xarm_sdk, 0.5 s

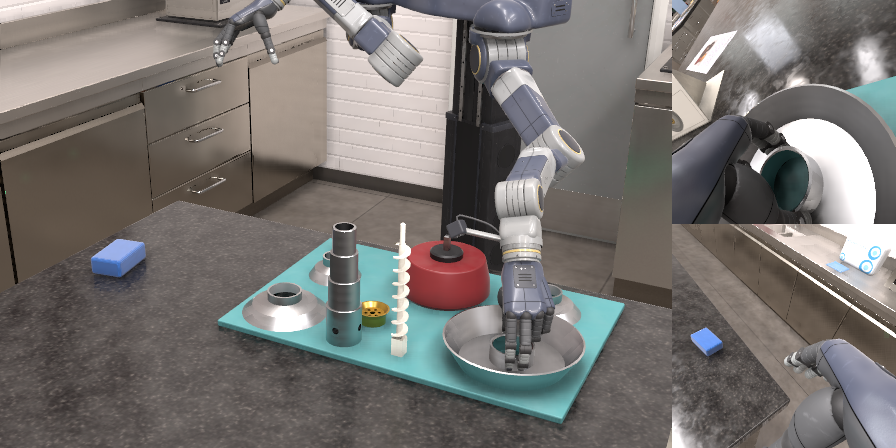R 473 -152 334, 24 34 -91, 82 -57 0, 96, tips 15 -12 123, 21 106 124, 4 106 125, -13 107 122, -28 104 102. L 540 685 33, 0 0 -100, -63 -77 0, 62, tips 16 -9 125, 24 -85 126, 6 -86 125, -10 -40 60, -21 -40 54. Base. Camera 1535 1495 776, -57 -72 -39, -78 62 0
right.set_servo_cartesian([473.2, -152.4, 334.3, 180.0, -24.6, 55.4])
right.set_gripper_position(850)
right.move_thumb(15.0, -12.0, 123.1)
right.move_index(21.1, 105.6, 124.2)
right.move_middle(4.0, 106.2, 125.3)
right.move_ring(-12.5, 106.7, 121.6)
right.move_little(-28.1, 104.4, 102.2)
left.set_servo_cartesian([540.0, 685.2, 33.0, 179.9, 0.1, -39.3])
left.set_gripper_position(545)
left.move_thumb(15.6, -8.6, 124.6)
left.move_index(24.3, -84.8, 125.6)
left.move_middle(6.3, -85.6, 125.1)
left.move_ring(-9.7, -39.9, 60.1)
left.move_little(-20.8, -39.8, 54.1)
base.move(0.0, 0.0, 0.0)

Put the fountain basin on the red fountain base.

right.set_servo_cartesian([472.8, -152.6, 334.5, 180.0, -24.6, 55.4])
left.set_servo_cartesian([538.4, 682.3, 56.7, 180.0, 0.1, -39.3])
left.set_gripper_position(421)
left.move_thumb(16.5, -27.2, 122.5)
left.move_index(22.8, -74.9, 125.5)
left.move_middle(5.8, -75.5, 124.2)
left.move_ring(-9.6, -41.6, 56.4)
left.move_little(-21.1, -40.7, 51.4)
base.move(0.1, 0.0, 0.0)
